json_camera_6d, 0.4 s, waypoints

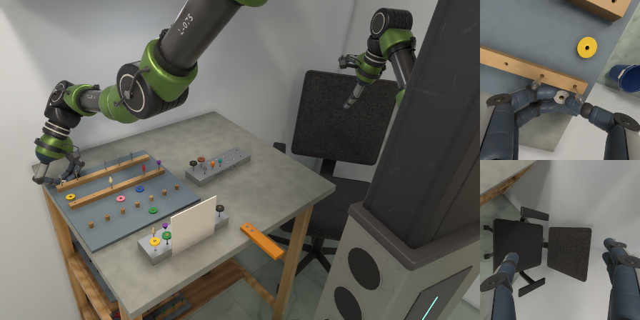R 326 -239 1073, -21 11 97, 0 -99 12, 126, tips 0 -75 146, 12 74 147, -12 74 147. L -481 63 948, -9 83 55, -55 42 -72, 9, tips 0 15 128, 12 -13 131, -12 -10 131. Base. Camera 629, 9 -83 -55
{"right": {"position": [0.326, -0.239, 1.073], "rotation": [-0.978, -0.021, -0.209, -0.003, -0.993, 0.117], "gripper": 0.126, "thumb": [0.000, -0.075, 0.146], "index": [0.012, 0.074, 0.147], "middle": [-0.012, 0.074, 0.147]}, "left": {"position": [-0.481, 0.063, 0.948], "rotation": [0.831, 0.368, -0.416, -0.548, 0.420, -0.723], "gripper": 0.009, "thumb": [0.000, 0.015, 0.128], "index": [0.012, -0.013, 0.131], "middle": [-0.012, -0.010, 0.131]}, "base": [0.000, 0.000, 0.000]}

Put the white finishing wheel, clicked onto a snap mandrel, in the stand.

{"right": {"position": [0.326, -0.239, 1.073], "rotation": [-0.977, -0.017, -0.213, -0.007, -0.994, 0.112], "gripper": 0.126, "thumb": [0.000, -0.075, 0.146], "index": [0.012, 0.074, 0.147], "middle": [-0.012, 0.074, 0.147]}, "left": {"position": [-0.479, 0.059, 0.945], "rotation": [0.828, 0.368, -0.424, -0.555, 0.421, -0.717], "gripper": 0.000, "thumb": [0.000, 0.011, 0.127], "index": [0.012, -0.008, 0.128], "middle": [-0.012, -0.006, 0.129]}, "base": [0.000, 0.000, 0.000]}
